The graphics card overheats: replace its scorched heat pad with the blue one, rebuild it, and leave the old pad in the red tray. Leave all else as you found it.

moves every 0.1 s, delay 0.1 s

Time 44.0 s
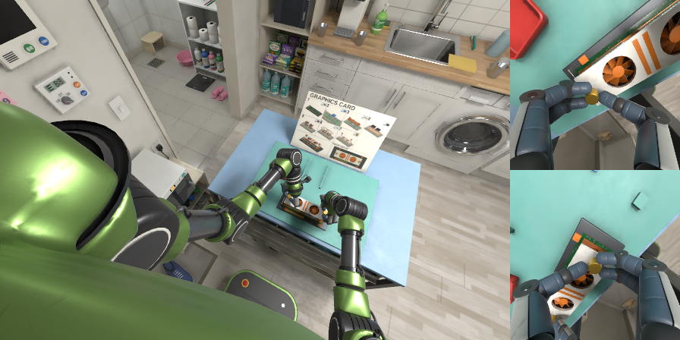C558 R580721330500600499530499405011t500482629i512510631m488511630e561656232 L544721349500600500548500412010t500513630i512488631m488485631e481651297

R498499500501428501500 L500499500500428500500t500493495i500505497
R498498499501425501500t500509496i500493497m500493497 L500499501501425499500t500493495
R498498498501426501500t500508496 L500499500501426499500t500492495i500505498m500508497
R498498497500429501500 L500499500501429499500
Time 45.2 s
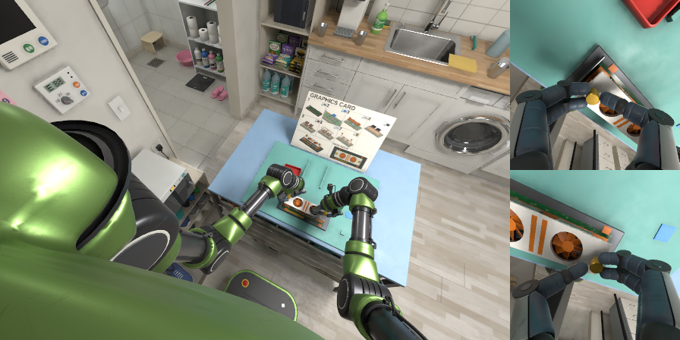C558 R580721329501600500598499481014t500482628i512513630m488513630e566653244 L544721350499600500600501500014t500515628i512485629m488483630e472655285

R500499500501576500500 L500498498499575499500
R500499501502574500500 L499498498499573499500
R501498501502571499500t500501499 L499498498499570500500
R501498501503559500500t500498501i500501501m500497501 L498499498499558500500t500497501i500504501m500504500
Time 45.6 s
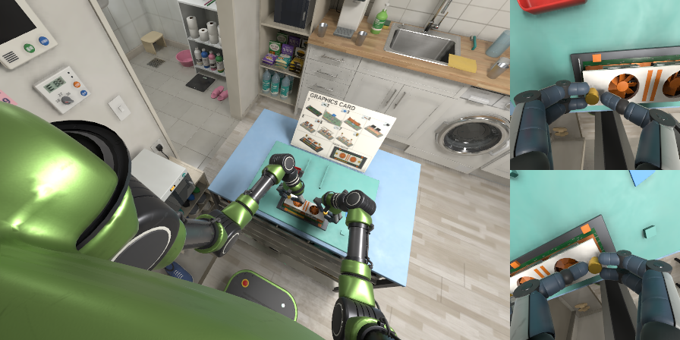C558 R580721330500600498548498413013t500483628i512513629m488513629e561656233 L544721349500600501564501423015t500516628i512484629m488484630e480651296

R500497501503540500500 L499499498499539501500
R499498501502510500500m500496501 L499499498499510501500t500497501m500504500
R499499500501478499500t500501500i500499500m500500499 L500499499499478501500t500501500i500499500m500500501
R499499499501453499500t500506497i500496498m500497497 L500499500500453501500t500497498i500502498m500503498
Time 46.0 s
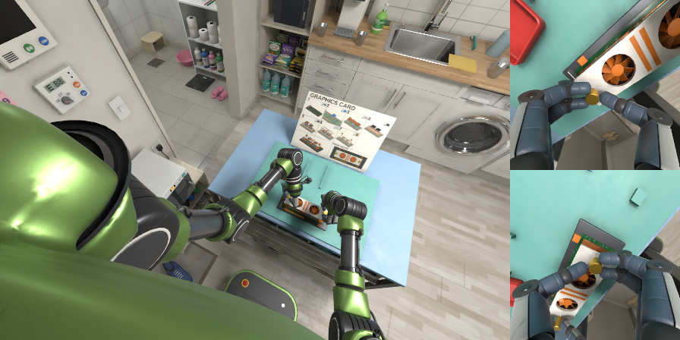C558 R580720330500600499512499401014t500482629i512513630m488512631e560656230 L544721349501600500530500405010t500513629i512487631m488485631e483649300

R498499499501437500500t500510495i500493497m500495496 L500500500500437501500t500494496i500505497m500506497
R498498499501429501500t500509495i500494497m500494497 L501500500500429500500t500491494i500507496m500508495
R498498499500426501500t500508496i500494498m500494498 L501499500500425499500i500506497
R498498498500425501500t500508496 L500499501501425499500t500492496m500508497
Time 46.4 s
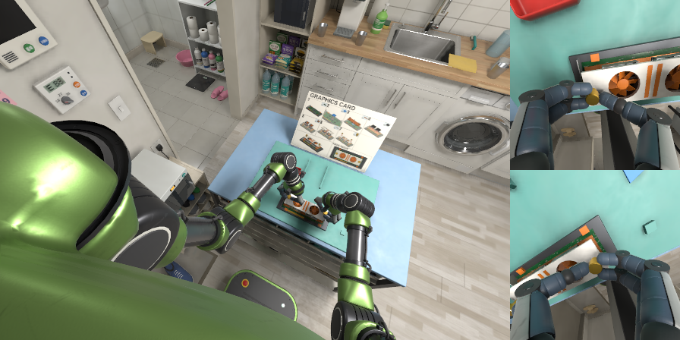C558 R580721329501600499574499433008t500485628i512511629m488510629e564655238 L544721349499600500586501449008t500512628i512488629m488487630e475654290

R498498498500428501500i500494497 L500498501501428499500i500505498
R498498497500432502500t500507497i500494498 L500498501501432499500t500494497m500506498
R498498497499448502500t500503499i500497499m500498499 L500498500501448499500t500497499i500502500m500502499
R498498497499469501500t500499500i500501500m500501500 L501498500502468499500t500501500i500499500m500499500
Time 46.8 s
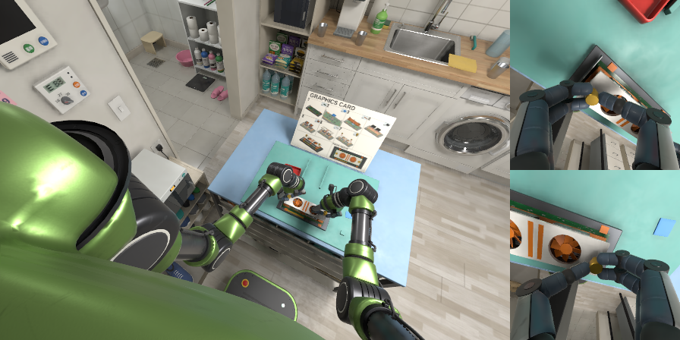C558 R580721329501600501599499511007t500486628i512511630m488510630e568650251 L544721350499600498595502530007t500512628i512489629m488487630e469656281

R499498498499501500500t500497500i500502500m500502500 L500499499502501499500t500502500i500498500m500498500
R499499499500531500500i500502499m500502499 L500499498501530500500t500503499i500498499m500498499
R500499500500554500500m500501499 L500499497501553500500
R500499500500567500500t500501499 L500499497500566500500
